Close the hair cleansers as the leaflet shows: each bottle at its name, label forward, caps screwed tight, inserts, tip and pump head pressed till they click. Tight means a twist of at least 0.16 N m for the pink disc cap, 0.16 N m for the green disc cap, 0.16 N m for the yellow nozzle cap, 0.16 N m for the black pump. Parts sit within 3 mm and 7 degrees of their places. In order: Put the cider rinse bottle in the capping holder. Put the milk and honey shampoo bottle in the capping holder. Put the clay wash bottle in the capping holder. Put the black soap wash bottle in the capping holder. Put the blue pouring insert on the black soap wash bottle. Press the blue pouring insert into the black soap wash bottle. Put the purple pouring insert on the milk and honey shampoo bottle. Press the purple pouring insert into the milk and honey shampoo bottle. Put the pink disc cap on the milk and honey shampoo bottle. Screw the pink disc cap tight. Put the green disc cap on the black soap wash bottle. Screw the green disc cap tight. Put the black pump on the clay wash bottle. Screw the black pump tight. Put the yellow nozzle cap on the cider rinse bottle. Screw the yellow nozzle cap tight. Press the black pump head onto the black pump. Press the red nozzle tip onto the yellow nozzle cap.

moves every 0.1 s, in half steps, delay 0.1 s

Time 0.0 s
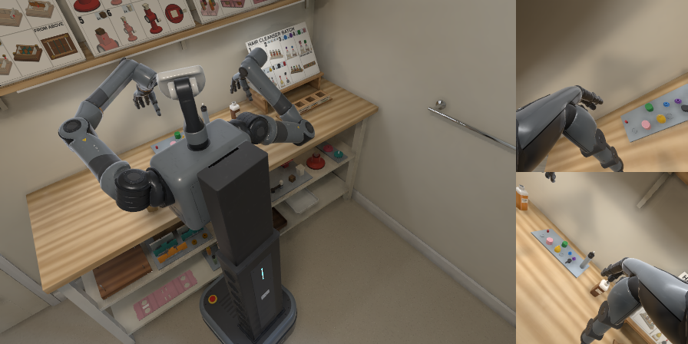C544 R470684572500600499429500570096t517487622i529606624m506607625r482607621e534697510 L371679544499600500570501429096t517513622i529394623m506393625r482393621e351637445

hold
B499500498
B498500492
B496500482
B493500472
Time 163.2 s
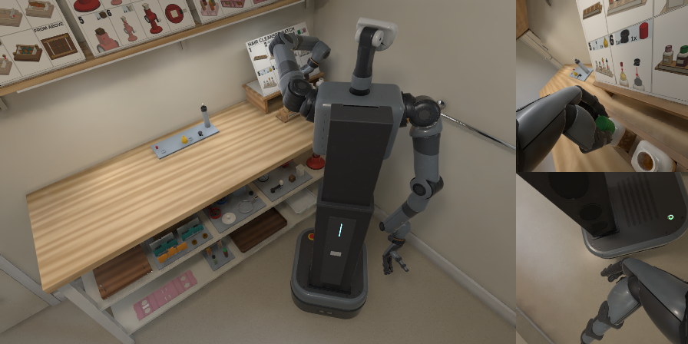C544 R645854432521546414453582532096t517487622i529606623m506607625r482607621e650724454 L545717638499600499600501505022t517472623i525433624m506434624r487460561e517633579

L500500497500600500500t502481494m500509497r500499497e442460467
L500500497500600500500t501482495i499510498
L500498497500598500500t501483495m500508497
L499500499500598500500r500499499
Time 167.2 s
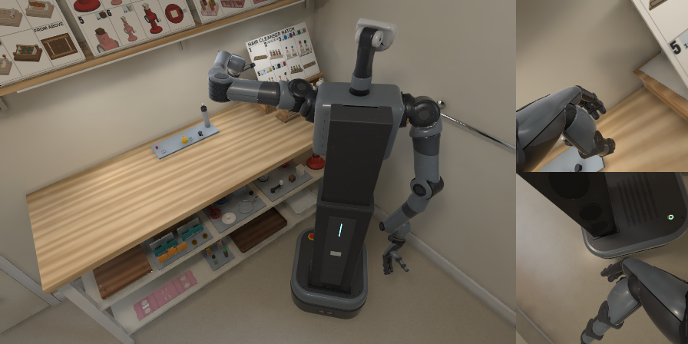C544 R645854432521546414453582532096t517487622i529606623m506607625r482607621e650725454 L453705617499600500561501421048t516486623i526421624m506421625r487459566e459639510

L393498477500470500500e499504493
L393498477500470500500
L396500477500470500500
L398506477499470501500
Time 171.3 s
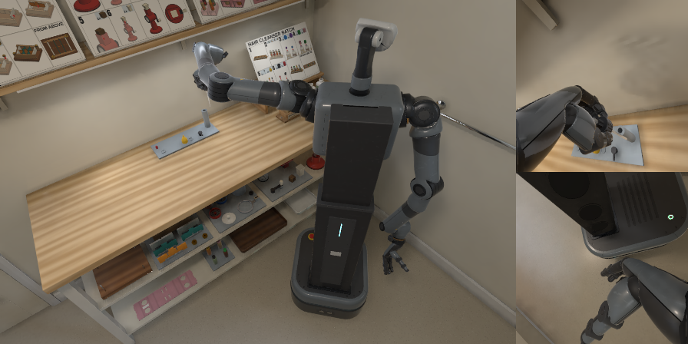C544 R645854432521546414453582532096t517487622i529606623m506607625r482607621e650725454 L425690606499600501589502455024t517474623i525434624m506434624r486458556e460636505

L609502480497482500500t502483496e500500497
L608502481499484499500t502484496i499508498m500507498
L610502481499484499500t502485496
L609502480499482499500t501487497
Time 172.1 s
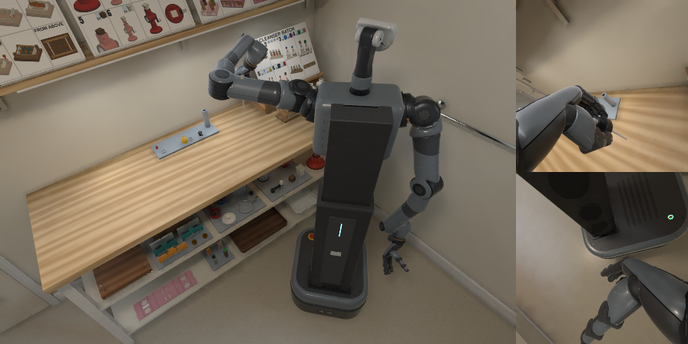C544 R645854432521546414453582532096t517487622i529606623m506607625r482607621e650724454 L471690598498600500598502479024t516474623i525434625m506434624r486458556e460635510

L601500482499484499500
L586502485499488499500t501486497i500507499m500506498
L559504489497492500500t501484496i499508498m500507497
L527502493
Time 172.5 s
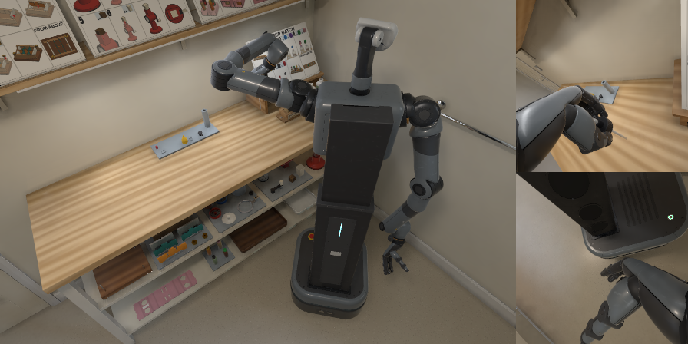C544 R645854432521546414453582532096t517487622i529606623m506607625r482607621e650724454 L492690594498600500599502490024t516474623i525433624m506434624r486458556e461632522

L506502497499498499500
Lt502486496m500507498
hold
B500500498
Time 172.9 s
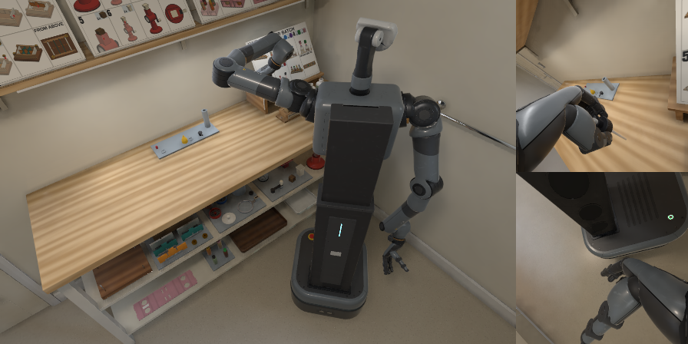C544 R645854432521546414453582532096t517487622i529606623m506607625r482607621e650724454 L495690593498600499600502492024t516474623i525434624m506434624r486458556e462632525

B500500490
B500500477
L501500501 B500500464
B500500454
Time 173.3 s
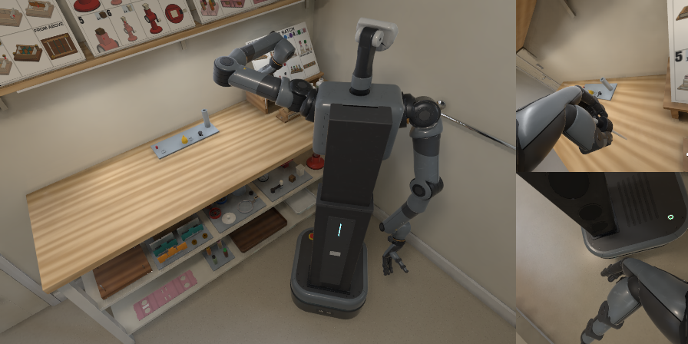C544 R644854431520546413454582533096t517487622i529606623m506607625r482607621e649724452 L497690594499600499600501490024t517474623i525434624m506434624r486458556e464632528

L504500501 B500500445
R499500499 B500500437
B500500431
B500500426
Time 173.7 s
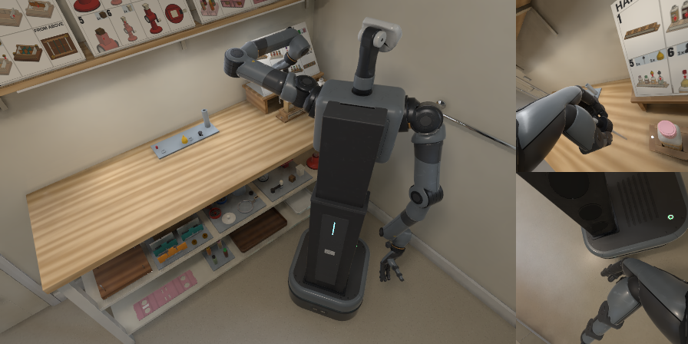C544 R636854420505546411460582540096t517487622i529606623m506607625r482607621e644724441 L519691607498600500596501474024t517474623i525434624m506434624r486458556e473632546

B500500422
L503498500 B500500420
B500500420
B500500423
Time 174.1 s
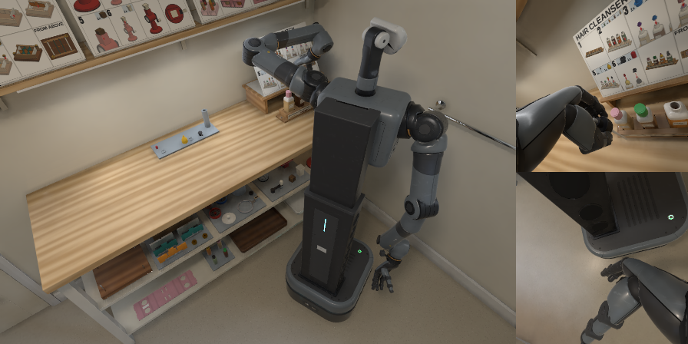C544 R621854409485546413470582548096t517487622i529606623m506607625r482607621e634724427 L549690617498600500588501453024t517474623i525434624m506434624r486458556e492632568

B500500428
B500500435
B500500441
L497500500t501486497i500507498m500506498 B500500451
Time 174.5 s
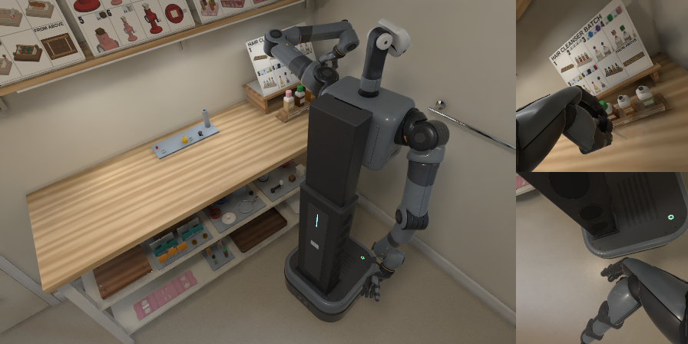C544 R605854401466546418481582554096t517487622i529606623m506607625r482607621e622724416 L581690620498600500576502435024t517474623i525434624m506434624r486458556e514632585

B500500460
B500500472
R501500499 B500500484
R503500500 L496500501 B502500494
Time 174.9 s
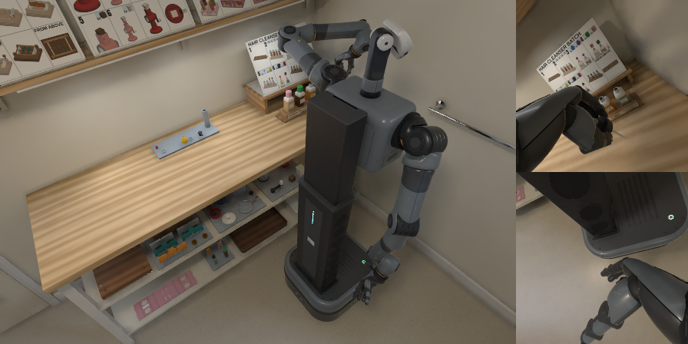C544 R596854398456546423488582556096t517487622i529606623m506607625r482607621e614724412 L598690618498600501567502426024t517474623i525434624m506434624r486458556e527632592

Lt501487497 B512500499
B526500501
Lt500488497m500505498 B535500501
B532500501
